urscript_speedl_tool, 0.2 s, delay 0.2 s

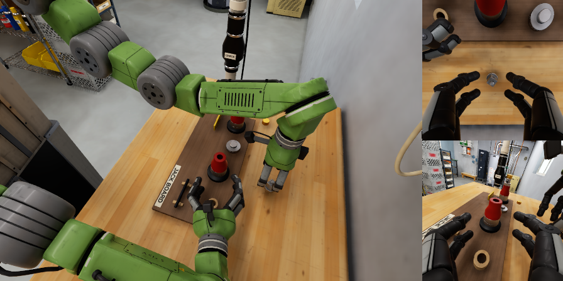R 25 508 249, 8 26 96, 98 -21 -2, 75, tips 19 -45 147, 18 45 147, -18 45 146, -18 -46 146. L 169 501 281, -1 100 0, 36 0 93, 46, tips 18 31 147, 18 -31 147, -18 -31 147, -18 31 147. Base. Camera 589, 1 79 61, 100 -2 0

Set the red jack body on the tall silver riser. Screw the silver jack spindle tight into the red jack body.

speedl(in_tool([-0.001, -0.011, 0.030, -0.17, 0.12, 0.34]), a=5) # right
rq_move(104) # right
set_thumb([0.000, 0.000, 0.000]) # right
set_index([0.000, 0.000, 0.000]) # right
set_middle([0.000, 0.000, 0.000]) # right
set_ring([0.000, 0.000, 0.000]) # right
speedl(in_tool([-0.018, 0.004, 0.009, 0.01, 0.03, -0.27]), a=5) # left
rq_move(163) # left
set_thumb([0.000, 0.000, 0.000]) # left
set_index([0.000, 0.000, 0.000]) # left
set_middle([0.000, 0.000, 0.000]) # left
set_ring([0.000, 0.000, 0.000]) # left
set_base([0.000, 0.000, 0.00])
